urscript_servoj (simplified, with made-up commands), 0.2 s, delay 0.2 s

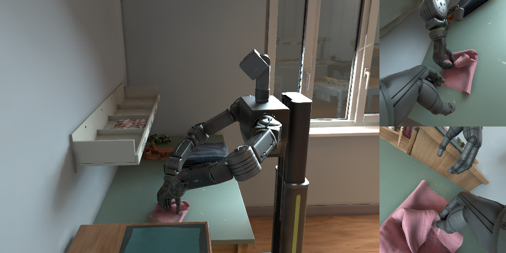R joints 59 12 -86 79 56 -45 8, 498 106 27, 0 0 -100, 46 89 0, 1, tips 11 28 105, 15 40 105, 4 43 105, -11 42 103, -24 42 92. L joints 92 65 -121 109 95 -27 -22, 470 229 94, 0 0 -100, -56 83 0, 50, tips 13 -8 104, 17 -71 105, 3 -71 105, -11 -71 102, -23 -73 92. Torso joints 718. Base. Camera 425 1480 867, -3 -95 -31, -100 3 -2
right: servoj([1.0269, 0.2027, -1.5029, 1.3752, 0.9740, -0.7848, 0.1330])
right: rq_move(253)
right: set_thumb([0.011, 0.028, 0.105])
right: set_index([0.015, 0.040, 0.105])
right: set_middle([0.004, 0.043, 0.105])
right: set_ring([-0.011, 0.042, 0.103])
right: set_little([-0.024, 0.042, 0.092])
left: servoj([1.6135, 1.1350, -2.1074, 1.8948, 1.6649, -0.4694, -0.3761])
left: rq_move(98)
left: set_thumb([0.013, -0.008, 0.104])
left: set_index([0.017, -0.071, 0.105])
left: set_middle([0.003, -0.071, 0.105])
left: set_ring([-0.011, -0.071, 0.102])
left: set_little([-0.023, -0.073, 0.092])
set_torso([0.718])
set_base([0.000, 0.000, 0.0000])

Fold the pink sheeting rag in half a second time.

right: servoj([1.0260, 0.2031, -1.5030, 1.3746, 0.9743, -0.7834, 0.1321])
right: rq_move(174)
right: set_thumb([0.012, 0.020, 0.104])
right: set_index([0.018, 0.060, 0.105])
right: set_middle([0.003, 0.058, 0.105])
right: set_ring([-0.010, 0.058, 0.102])
right: set_little([-0.024, 0.060, 0.092])
left: set_index([0.018, -0.070, 0.105])
